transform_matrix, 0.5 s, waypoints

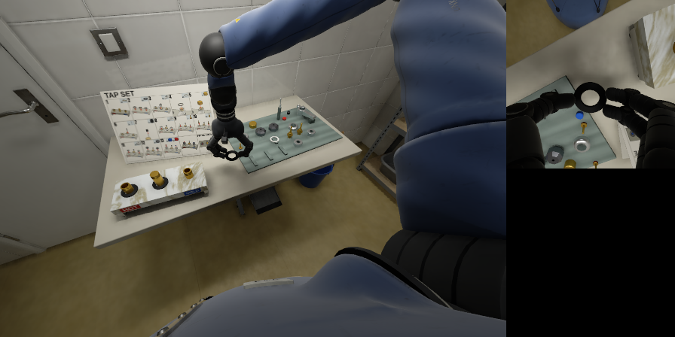R 624 -80 92, 0 -1 -100, 37 93 -1, 44, tips 0 -36 160, 15 32 160, -15 31 160. Base. Camera 130 -26 591, 62 -18 -77, -28 -96 0
matrix: -0.929 0.370 -0.001 0.624 0.370 0.929 -0.006 -0.080 -0.002 -0.006 -1.000 0.092; gripper: 0.044; thumb: 0.000 -0.036 0.160; index: 0.015 0.032 0.160; middle: -0.015 0.031 0.160
base: 0.000 0.000 0.000

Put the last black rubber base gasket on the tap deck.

matrix: -0.885 0.466 -0.003 0.596 0.466 0.885 -0.001 0.078 0.003 -0.002 -1.000 0.113; gripper: 0.029; thumb: 0.000 -0.031 0.158; index: 0.015 0.028 0.158; middle: -0.015 0.028 0.159
